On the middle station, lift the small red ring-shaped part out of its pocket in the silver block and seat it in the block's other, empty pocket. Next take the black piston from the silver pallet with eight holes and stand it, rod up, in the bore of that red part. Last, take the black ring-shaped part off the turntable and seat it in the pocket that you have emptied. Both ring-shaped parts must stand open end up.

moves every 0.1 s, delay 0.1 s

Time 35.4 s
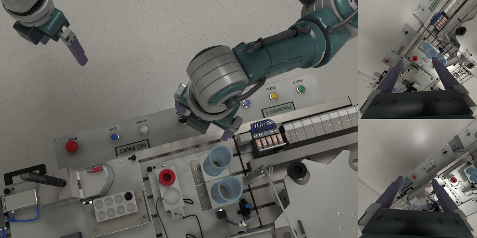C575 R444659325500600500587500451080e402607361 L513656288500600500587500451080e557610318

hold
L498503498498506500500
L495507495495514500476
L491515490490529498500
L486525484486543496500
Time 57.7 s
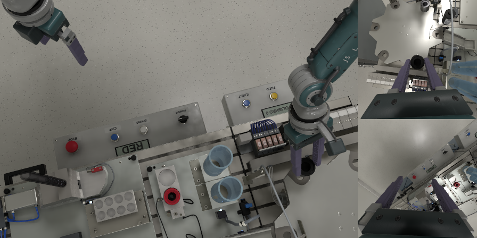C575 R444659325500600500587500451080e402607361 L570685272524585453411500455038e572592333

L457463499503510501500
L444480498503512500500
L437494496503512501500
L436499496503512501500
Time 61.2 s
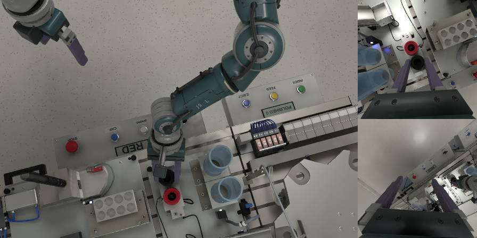C575 R444659325500600500587500451080e402607361 L494718268498590456400500504038e534633318

L500506501492500500500
L500507500493500500500
L500505499
hold
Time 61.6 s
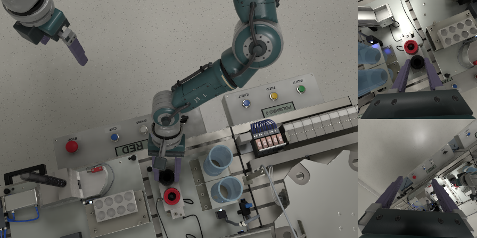C575 R444659325500600500587500451080e402607361 L494720269498586448400500504038e534635321

hold
L500501500500500500515
L500501500499500500514
hold
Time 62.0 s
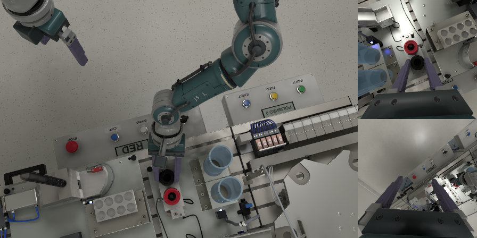C575 R444659325500600500587500451080e402607361 L494720268498585447400500504038e534636321

hold
hold
hold
L500499500
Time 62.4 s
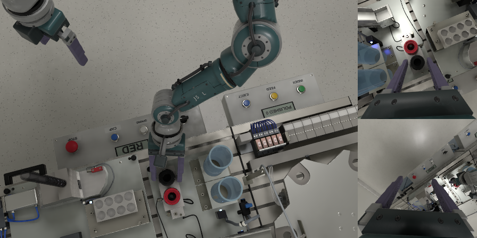C575 R444659325500600500587500451080e402607361 L494721269498585447400500504052e534636321

L500492500
L500482501500500500528e510489493
L498467506
L497458514
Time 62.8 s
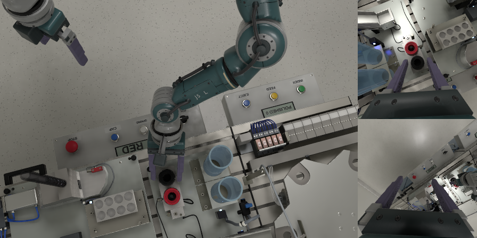C575 R444659325500600500587500451080e402607361 L494716269498585447400500504052e536634320

L495458522
L494466526
L495478522
L497487514
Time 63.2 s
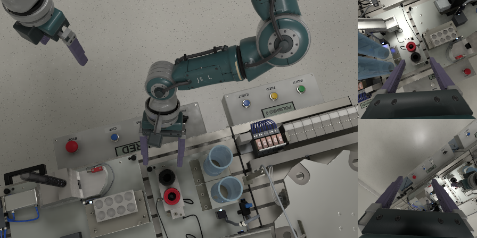C575 R444659325500600500587500451080e402607361 L492701277498585447400500504072e543629318

L499494507
hold
hold
L500500500
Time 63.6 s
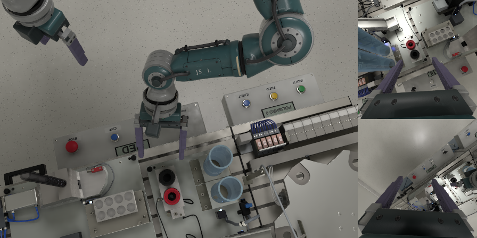C575 R444659325500600500587500451080e402607361 L491699280498585447400500504080e544628318

hold
hold
hold
hold
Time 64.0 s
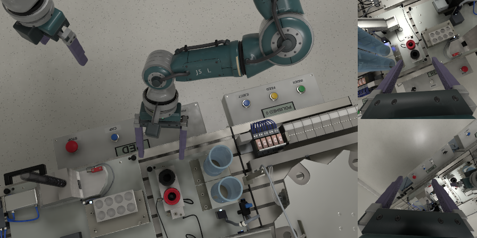C575 R444659325500600500587500451080e402607361 L491699280498585447400500504080e544628318

hold
hold
hold
hold
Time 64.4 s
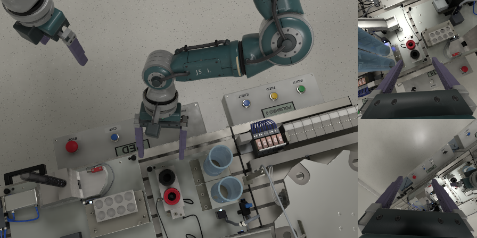C575 R444659325500600500587500451080e402607361 L491699280498585447400500504080e544628318

done
